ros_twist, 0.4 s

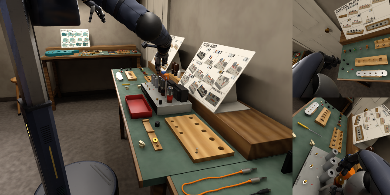R 514 -228 178, 6 7 -100, 67 74 9, 31, tips 20 24 124, 23 70 125, 7 70 125, -10 40 66, -22 39 59. L 458 331 454, 0 0 -100, -100 0 0, 96, tips 15 12 123, 21 -106 124, 4 -106 125, -13 -107 122, -28 -104 102. Base. Camera -291 -955 450, 64 66 -38, 72 -69 0

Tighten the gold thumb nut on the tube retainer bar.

right_twist: {linear: {x: 0.002, y: 0.001, z: 0.001}, angular: {x: 0.01, y: 0.01, z: 1.57}}
right_gripper: {position: 0.031}
right_thumb: {thumb_x: -0.004, thumb_y: 0.000, thumb_z: 0.000}
right_index: {index_x: 0.000, index_y: 0.000, index_z: 0.000}
right_middle: {middle_x: 0.000, middle_y: 0.000, middle_z: 0.000}
right_ring: {ring_x: 0.000, ring_y: 0.000, ring_z: 0.000}
right_little: {little_x: 0.000, little_y: 0.000, little_z: 0.000}
left_twist: {linear: {x: 0.000, y: 0.000, z: 0.000}, angular: {x: 0.00, y: 0.00, z: 0.00}}
left_gripper: {position: 0.096}
left_thumb: {thumb_x: 0.000, thumb_y: 0.000, thumb_z: 0.000}
left_index: {index_x: 0.000, index_y: 0.000, index_z: 0.000}
left_middle: {middle_x: 0.000, middle_y: 0.000, middle_z: 0.000}
left_ring: {ring_x: 0.000, ring_y: 0.000, ring_z: 0.000}
left_little: {little_x: 0.000, little_y: 0.000, little_z: 0.000}
cmd_vel: {linear: {x: -0.001, y: 0.000}, angular: {z: -0.002}}
